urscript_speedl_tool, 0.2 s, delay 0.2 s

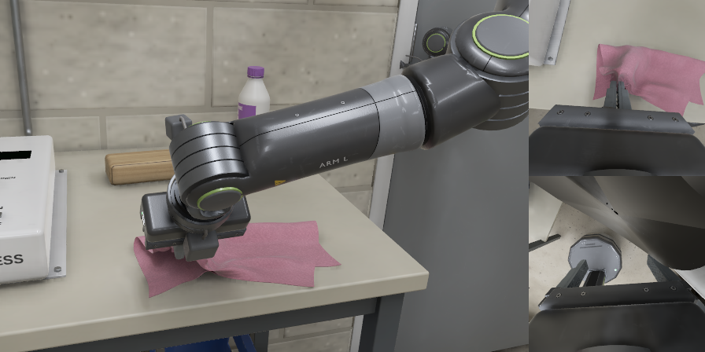R 418 352 1281, 0 100 0, 45 0 90, 110. L -80 334 591, -20 77 61, 94 -3 34, 2. Camera 1207, 2 37 93, 100 -6 0

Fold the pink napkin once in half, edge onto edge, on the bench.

speedl(in_tool([0.000, 0.000, 0.000, 0.00, 0.00, 0.00]), a=5) # right
rq_move(0) # right
speedl(in_tool([-0.031, -0.010, 0.036, 0.01, -0.38, -0.01]), a=5) # left
rq_move(254) # left
